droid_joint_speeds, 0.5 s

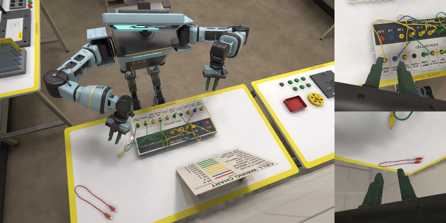R joints 137 43 -106 109 -116 97 107, 575 -294 187, 44 -47 -76, 69 72 -5, 28. L joints 139 65 -83 122 -85 87 -141, 474 266 282, 40 -15 -90, -35 -94 0, 28. Torso joints 380. Base. Camera 912 -181 1056, -42 20 -88, 31 95 7

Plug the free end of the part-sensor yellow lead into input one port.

[-0.07, -0.15, -0.08, -0.20, -0.05, 0.19, 0.43, 0.75, 0.00, 0.00, 0.00, 0.00, 0.00, 0.00, 0.00, 0.75, 0.000, 0.000, 0.000, 0.000]
